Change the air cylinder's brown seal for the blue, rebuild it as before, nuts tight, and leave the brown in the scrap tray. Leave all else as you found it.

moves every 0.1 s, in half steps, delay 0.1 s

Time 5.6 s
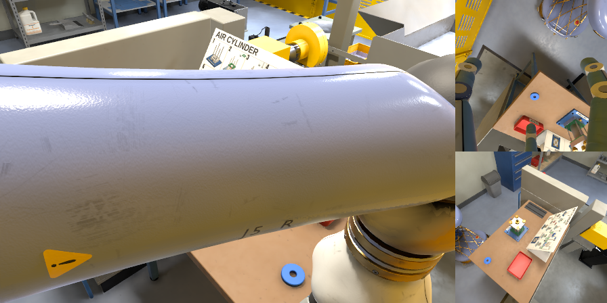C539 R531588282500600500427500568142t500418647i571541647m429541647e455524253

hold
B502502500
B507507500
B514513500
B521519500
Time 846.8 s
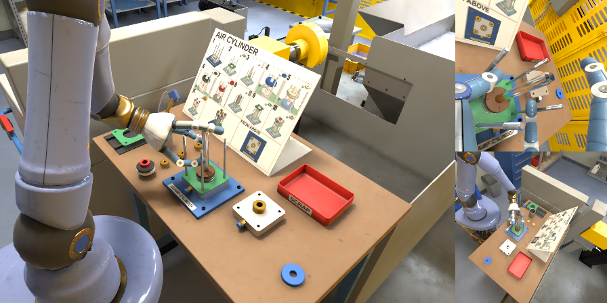C539 R490628402590544494507473404089t500449647i571541647m478513647e449534363

R500510498
R500510498
R500510500
R500512500
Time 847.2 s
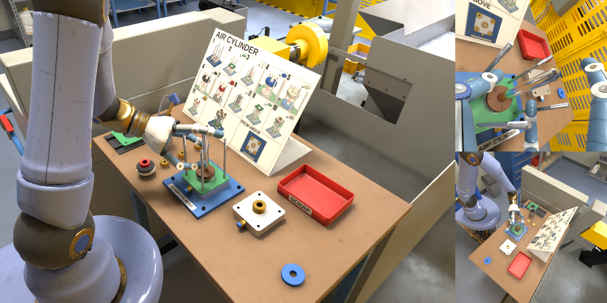C539 R490631402590544494507473404089t500449647i571541647m478513647e450535365

R500512500
R500510500
R500510500
R500512500
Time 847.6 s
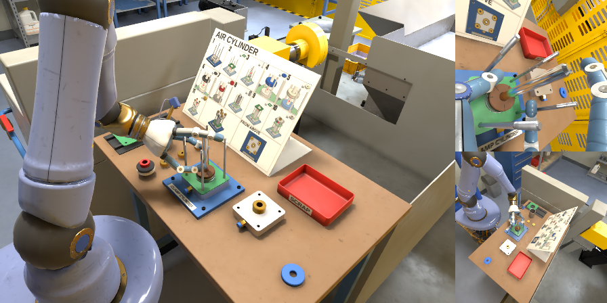C539 R490633402590544494507473404089t500449647i571541647m478513647e451536367

R500512500
R500510500
R500510500
R500512500
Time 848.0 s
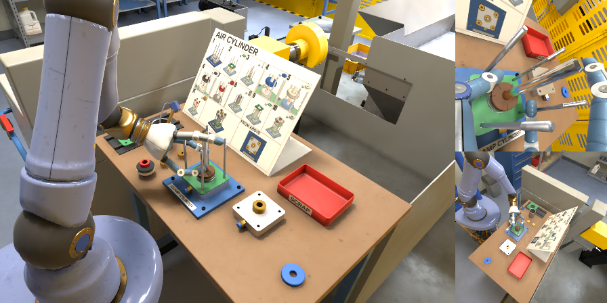C539 R490636402590544494507473404089t500449647i571541647m478513647e452538370

R502512500
R502510500
R500510502
R500510500
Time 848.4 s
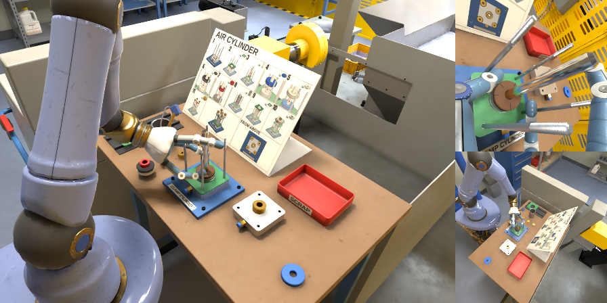C539 R490638402590544494507473404089t500449647i571541647m478513647e452539372

R500510498
R500510498e511508509
R500510500
R500510500
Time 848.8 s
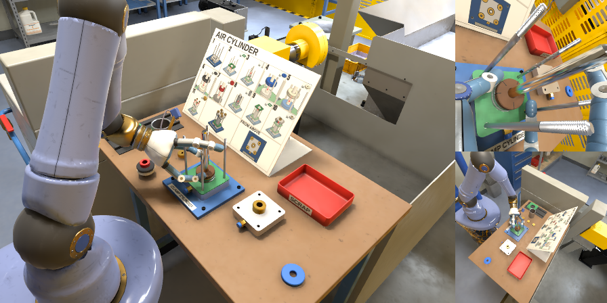C539 R490641402590544494507473404089t500449647i571541647m478513647e454541374

R498508500
R500508500
R500508500
R500508500
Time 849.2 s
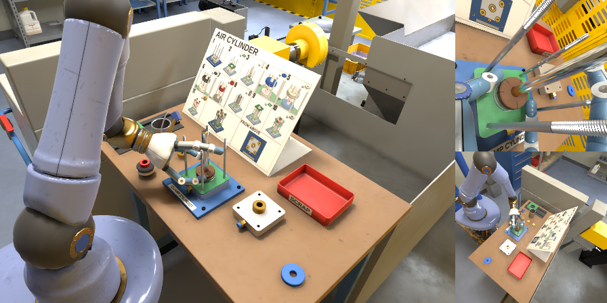C539 R490643402590544494507473404089t500449647i571541647m478513647e454542376

R500506500
R500506498
hold
R500502498
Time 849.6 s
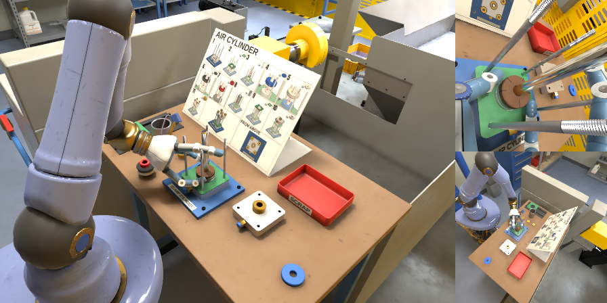C539 R490644402590544494507473404089t500449647i571541647m478513647e455543377

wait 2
Rt500504500m503498500
hold
Rm503498500
hold
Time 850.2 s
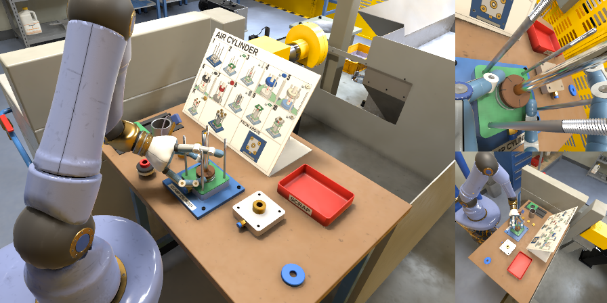C539 R490644402590544494507473404085t500452647i571541647m481511647e455543377

Rt500502500m502499500
Rt500503499m503498499
Rt500504499m503497499
hold
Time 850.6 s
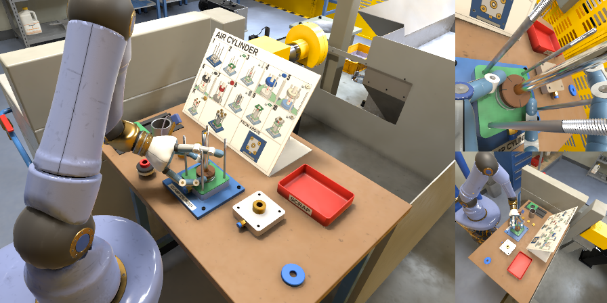C539 R490644402590544494507473404084t500453647i571541647m482511647e455543377

Rt500504499m503496498
Rm502495498
Rt500503500
hold
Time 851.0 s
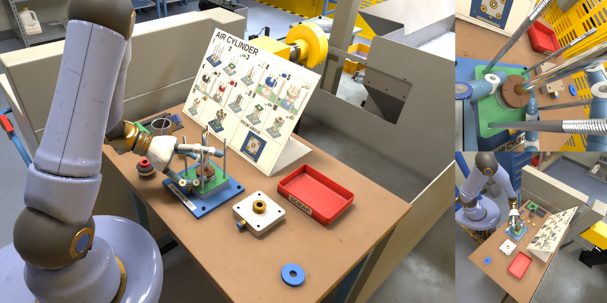C539 R490644402590544494507473404083t500453646i571541647m482511646e455543377

hold
R500498500
hold
R500496500
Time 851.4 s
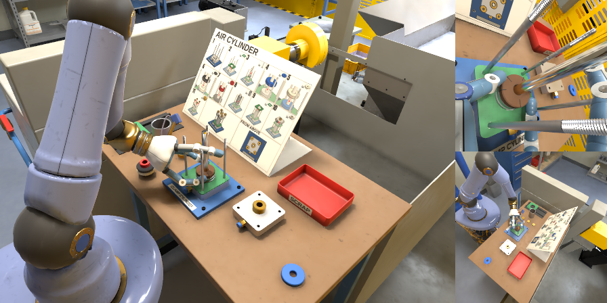C539 R490644402590544494507473404083t500453646i571541647m482510646e455543377

hold
R500496500
R500496500
hold
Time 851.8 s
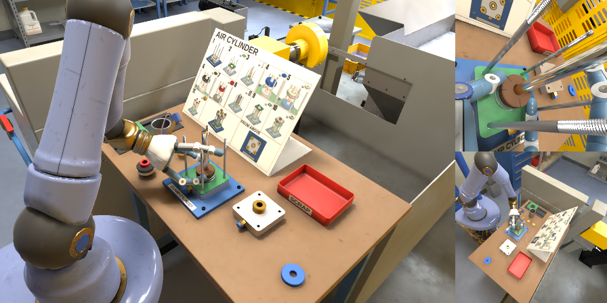C539 R490643402590544494507473404083t500453647i571541647m482510646e454543376

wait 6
R500498500
R500496500
R500494500
R500494500
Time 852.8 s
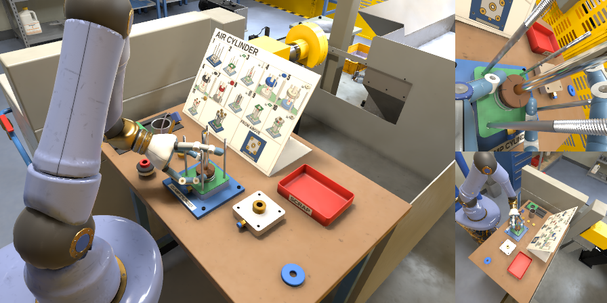C539 R490642402590544494507473404083t500453647i571541647m482510646e454542376

R500494500
R500494500
R500492502
R498492502
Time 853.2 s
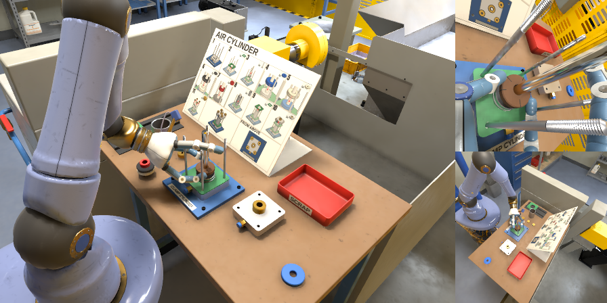C539 R490641402590544494507473404083t500453647i571541647m482511646e454541375

R498490500
R500488498
R500488498
R500490500
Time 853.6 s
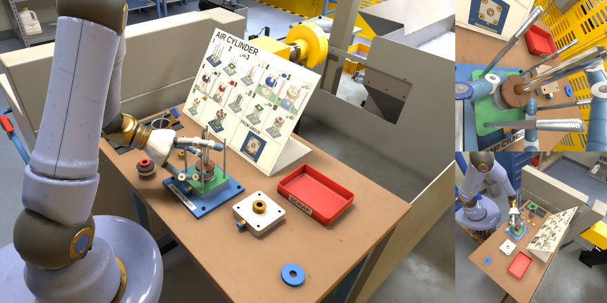C539 R490639402590544494507473404083t500453647i571541647m482511646e453540372

R500490500
R502488498
R502488498
R500488500
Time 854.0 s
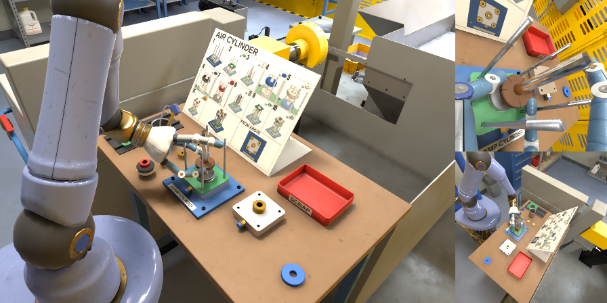C539 R490636402590544494507473404084t500453647i571541647m482510646e452538370

R500488502
R500488500
R502490500
R502488500
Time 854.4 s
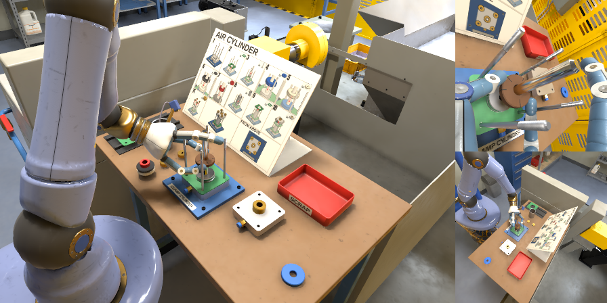C539 R490634402590544494507473404084t500453647i571541647m482510646e452537368

R500488500
R500488500
R500488500
R500488500
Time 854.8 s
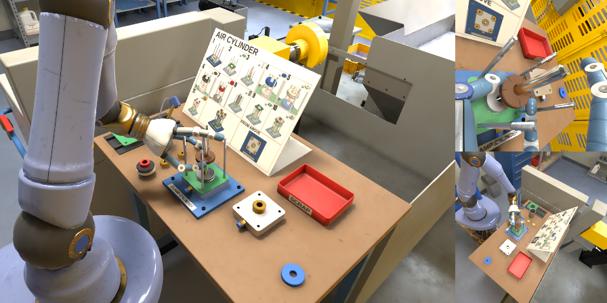C539 R490631402590544494507473404084t500453647i571541647m482510646e451535366

R502488500
R502488498
R500488498
R500488500
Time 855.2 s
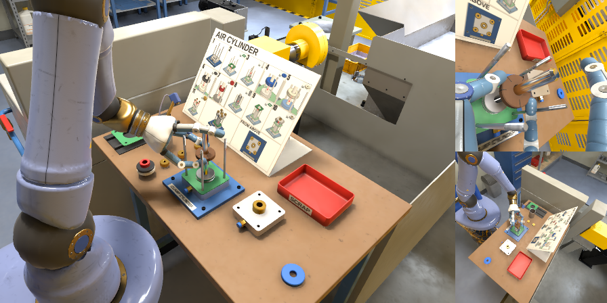C539 R490629402590544494507473404084t500453647i571541647m482510646e450534363

R500488502
R500488502
R500488500
R500490500
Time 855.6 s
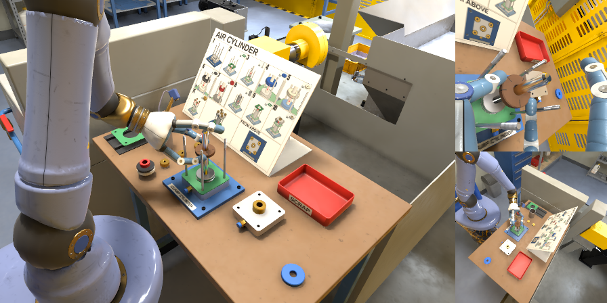C539 R490626402590544494507473404084t500453647i571541647m482510646e449533361

R500490500
R500488500
R500488500
R500490500
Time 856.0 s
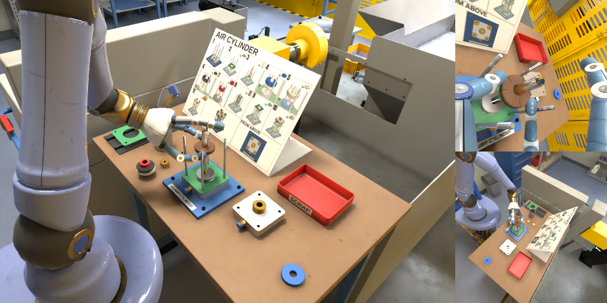C539 R490624402590544494507473404084t500453647i571541647m482510646e448532359

R500490500
R500488500
R502488500
R500488500
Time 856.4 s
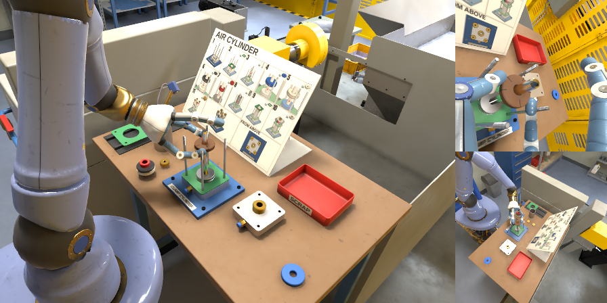C539 R490622402590544494507473404084t500453647i571541647m482510646e447531357

R500488500
R500488502
R500488502
R498488500
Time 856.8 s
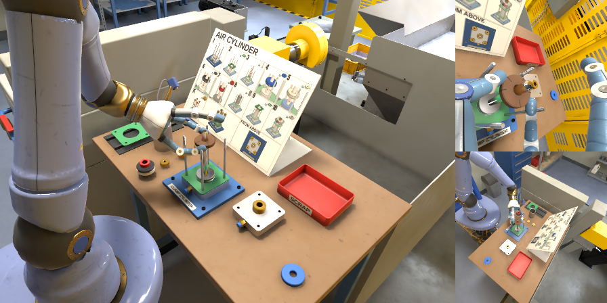C539 R490619402590544494507473404084t500453647i571541647m482510646e446530355

R498486500
R500486502
R502488502
R502490500
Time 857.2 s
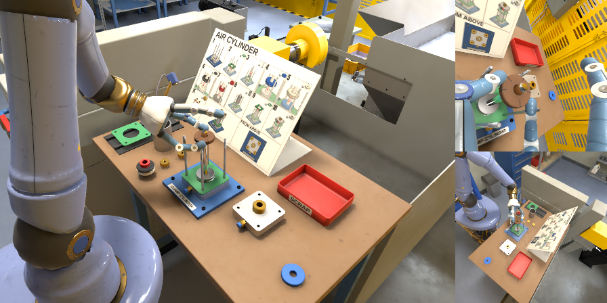C539 R490616402590544494507473404084t500453647i571541647m482510646e445529352

R500490500
R500490500
R502490498
R502490498
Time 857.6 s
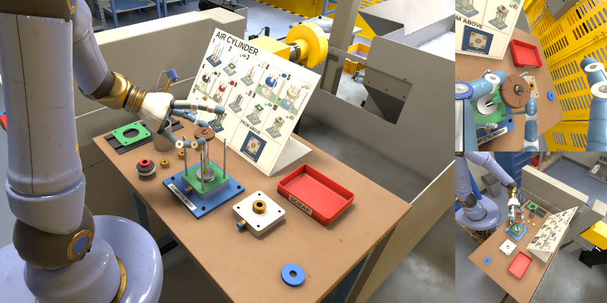C539 R490614402590544494507473404084t500453647i571541647m482510646e445528350

R500490500
R500490500
R500490500
R500490500
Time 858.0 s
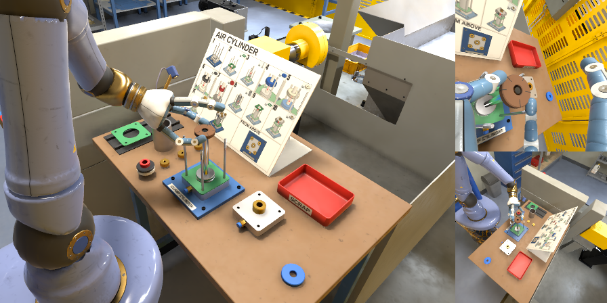C539 R490612402590544494507473404084t500453647i571541647m482510646e444528349

R500490500
R500490500
R500490500
R500492500
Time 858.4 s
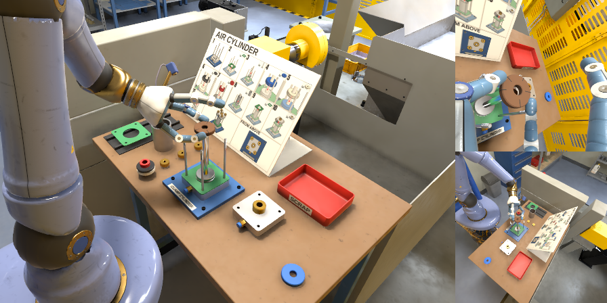C539 R490610402590544494507473404084t500453647i571541647m482510646e443527347

R500492498
R500492498
R500494500
hold
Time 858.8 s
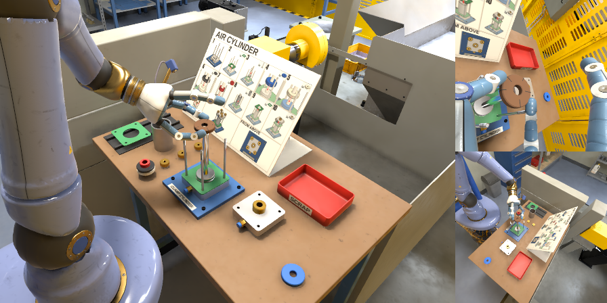C539 R490609402590544494507473404084t500453647i571541647m482510646e442527346

R500498500
hold
hold
R506498499
R513496495
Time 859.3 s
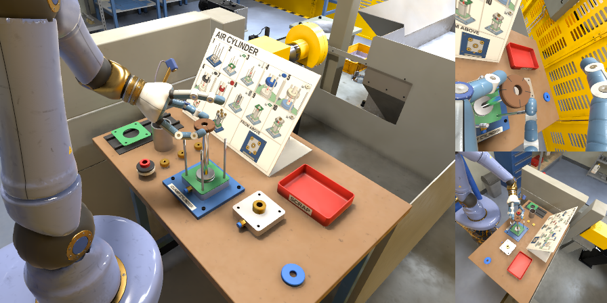C539 R491608402590544494507473404084t500453647i571541647m482510646e442527345

R515494492
R515494492500502500500
R519492492500506502500
R523492492501510506500
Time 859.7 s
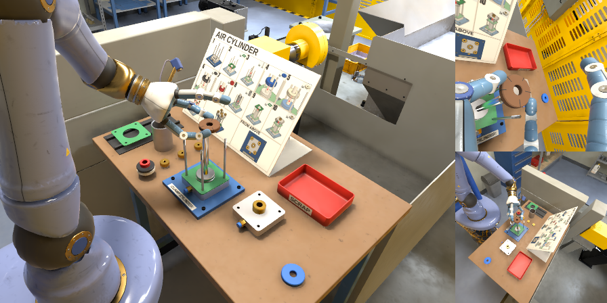C539 R494607400589544492505472404084t500453647i571541647m482510646e442526343

R525496491501512508500
R527500491501514506500
R529502491501516506500
R531504491501516508500
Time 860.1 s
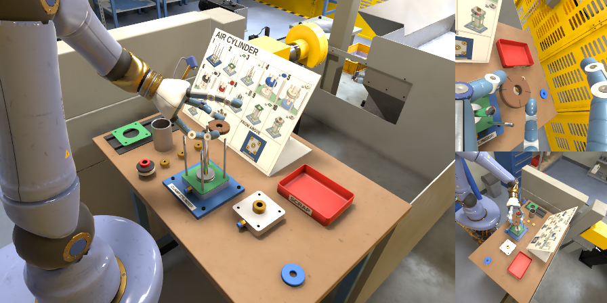C539 R500607398585549483496474404084t500453647i571541647m482510646e444526344

R535504490503518510500
R537500490503518510500
R537500488503520508500
R537502490503520508500
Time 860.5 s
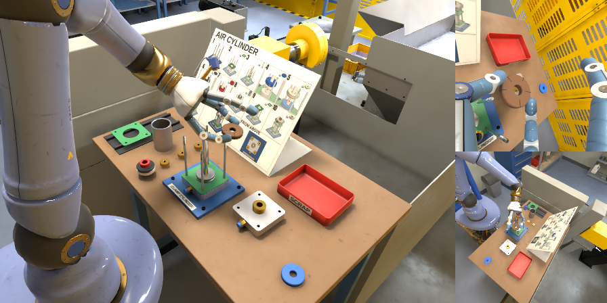C539 R508608395578556472484475404084t500453647i571541647m482510646e447527346

R539504490503520510500
R539504488505522511500
R541504488507522511500
R541506488507524509500
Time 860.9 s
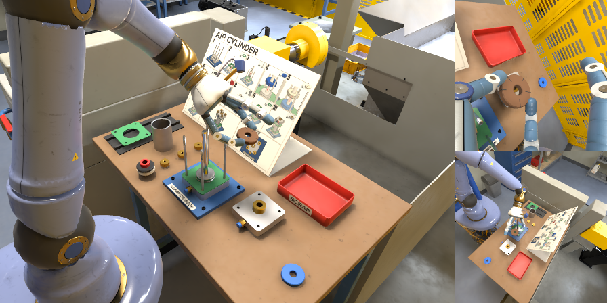C539 R517609392568563462471476407084t500453647i571541647m482510646e453529349

R543508489507524509500
R543508491507524511500
R543506493507524511500
R545508495507524509500
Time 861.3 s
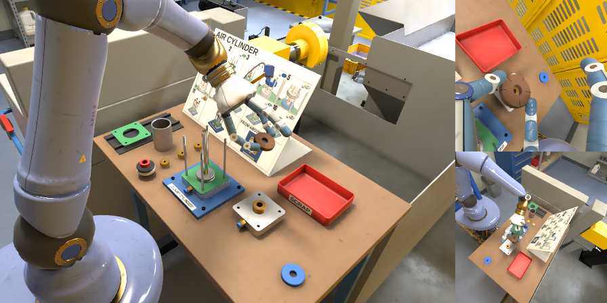C539 R526611390554570454455478413084t500453647i571541647m482510646e460532352

R544512499509524507500
R544512499509524507500
R546514499511524509500
R546516503511524509500
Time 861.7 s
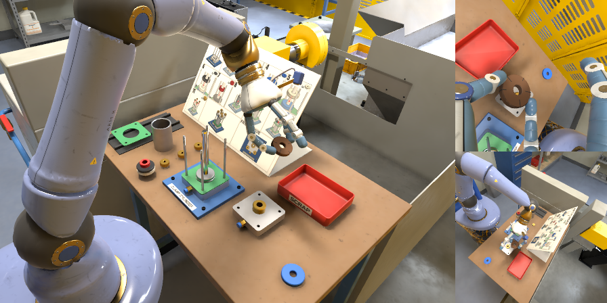C539 R535614390540577450441481422084t500453647i571541647m482510646e469536357

R544516503509524507500
R542516504512522505500
R541518508512522505500
R539518510512524505500
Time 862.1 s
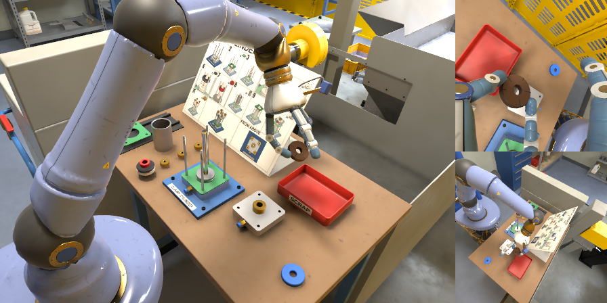C539 R544618391527583451428483432084t500453647i571541647m482510646e479543361

R541518510512524503500
R539520508512522503500
R535526510510520503500
R533530512510520503500
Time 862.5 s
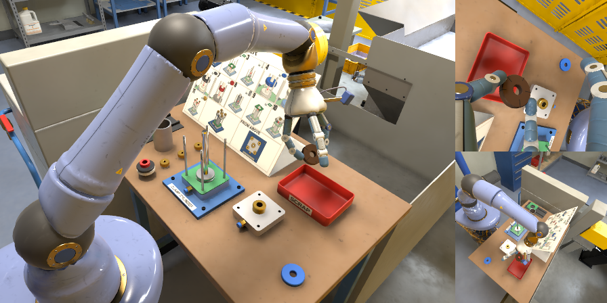C539 R553623393515587454418485445084t500453647i571541647m482510646e488552364

R525534509512520503500
R517536506512518501500
R508538503510518501500
R504538502508516501500
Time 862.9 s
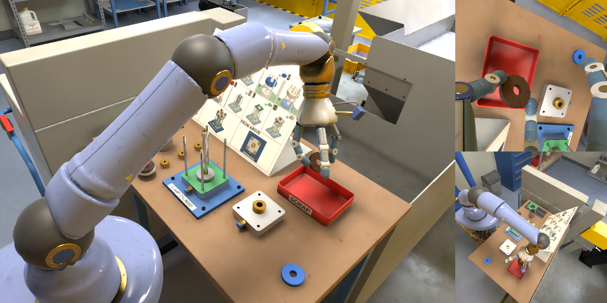C539 R556631395507591459411487457084t500453647i571541647m482510646e494559365

R500534500508514501500
R498532500508514501500
R496532500508514501500
R496534502508512499500
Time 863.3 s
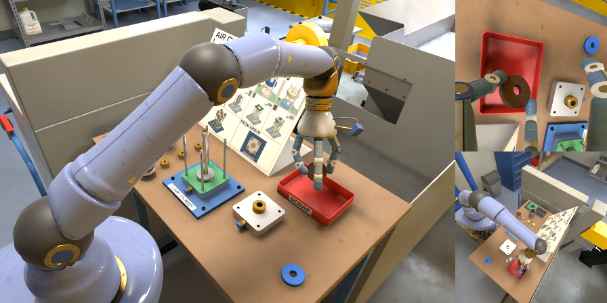C539 R556639395502593464407489466084t500453647i571541647m482510646e496561364

R498530500504508500500
R498526498
R500524498502500500500
R500520498
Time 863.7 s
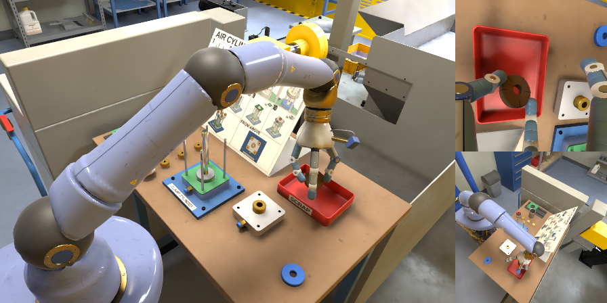C539 R556645395501594466405489469084t500453647i571541647m482510646e497562364

R500518500
R500516500
R500510500
hold
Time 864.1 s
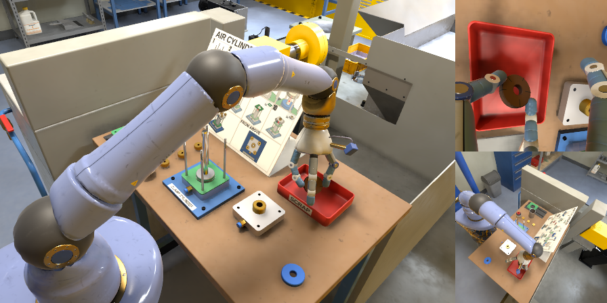C539 R556649395501594466405490469084t500453647i571541647m482510646e498563364

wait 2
R500500500
R500502500
R500504500
R500506500
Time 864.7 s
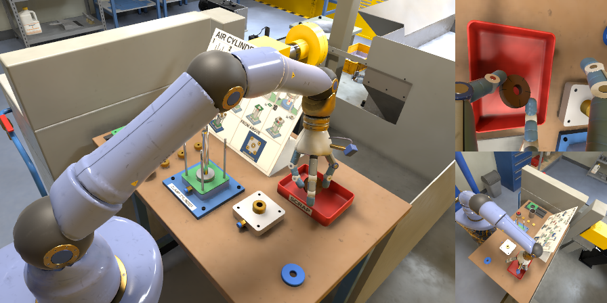C539 R556649395501594466405490469084t500453647i571541647m482510646e498563364

R500506498
R500506498
R500506500
R500506500
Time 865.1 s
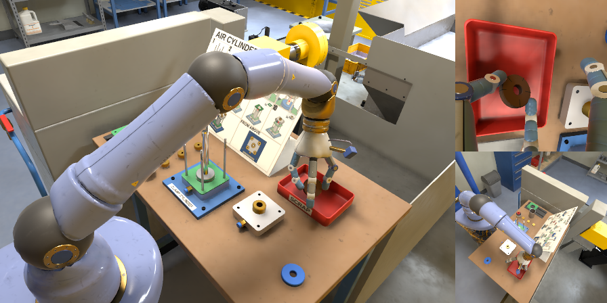C539 R556651394501594466405490469084t500453647i571541647m482510646e498564365

R500506500
R502504500
R502504500
R500506500
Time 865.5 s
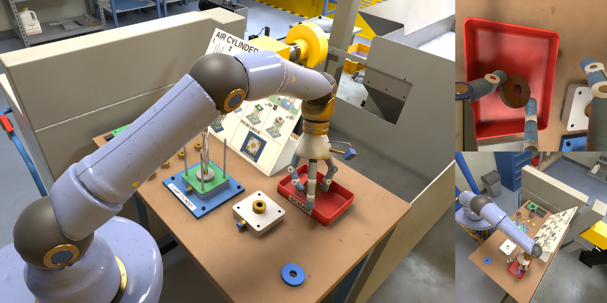C539 R556652395501594466405490469084t500453647i571541647m482510646e499565365

R498506498
R500506500
R500504500
hold
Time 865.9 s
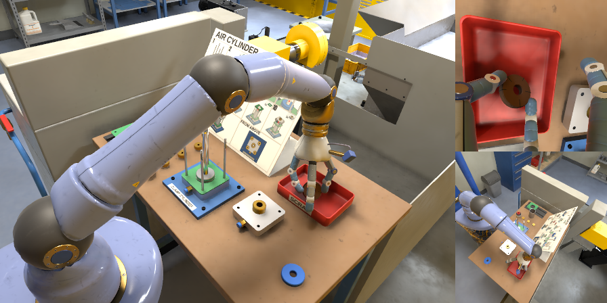C539 R556653394501594466405490469083t500453647i571541647m482510646e499565365

hold
hold
Rt500489500m497502499
hold
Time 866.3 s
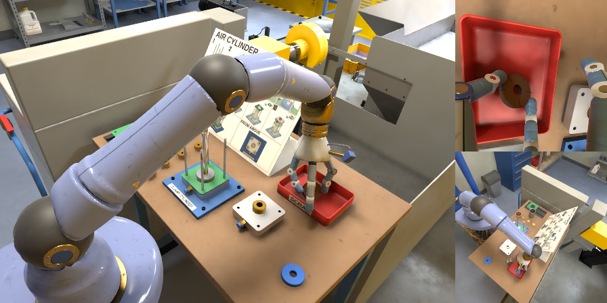C539 R556653394501594466405490469085t500451647i571541647m482510646e499565365

Rt500489500
Rt500497500m496503501
Rt500502500m496503501
Rt500504500
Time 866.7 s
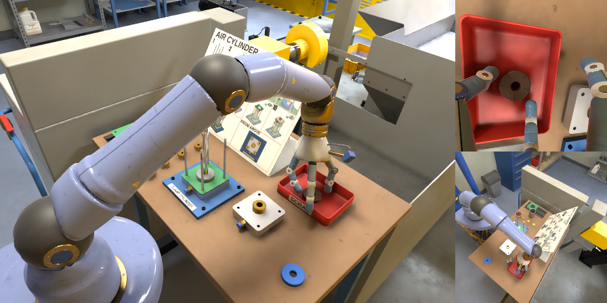C539 R556653394501594466405490469094t500442647i571541647m477513646e499565365

Rm498501501
hold
Rt500501500
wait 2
R500494500
R500488500
R500484500
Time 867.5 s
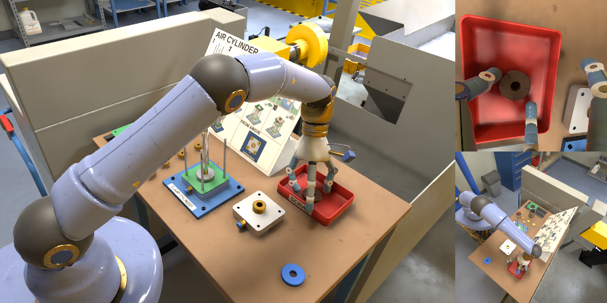C539 R556653394501594466405490469094t500446647i571541647m475515647e499564365

R500482500
R500480500
R500476502
R500474500
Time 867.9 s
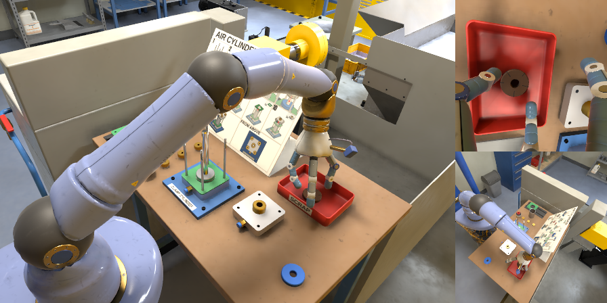C539 R556648395501594466405490469094t500446647i571541647m475515647e498563364

R498474498
R500482498
hold
R500500500
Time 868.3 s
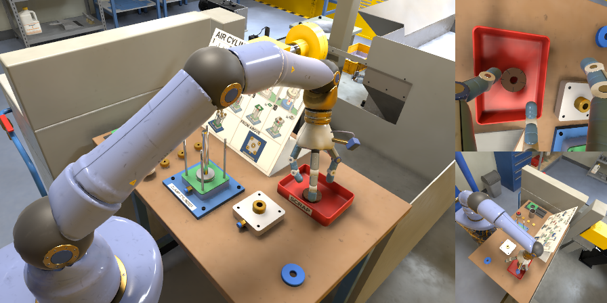C539 R556644394501594466405490469094t500446647i571541647m475515647e497562364

hold
R500498500t500502500i498499500m491505500
R500492500t500508500i493496500
R500486500500502500500t500511500i490495500
R500482500500506500500t500511500i491495500
